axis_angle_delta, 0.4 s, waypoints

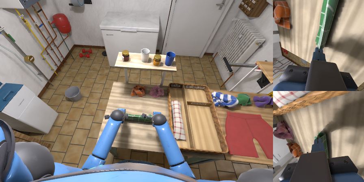R 464 -94 85, 43 0 -90, -90 0 -43, 2. L 464 143 86, 43 0 -90, -90 0 -43, 2. Base. Head 6 54. Camera 103 7 918, 58 6 -81, 10 -99 0

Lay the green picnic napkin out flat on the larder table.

right position: -3.5 0.0 -3.1; rotation: -0.01 -1.00 -0.01 9.0; gripper: 0.3
left position: -3.4 0.0 -3.1; rotation: 0.01 -1.00 0.00 9.0; gripper: 0.3
base: 0.0 0.0 0.0
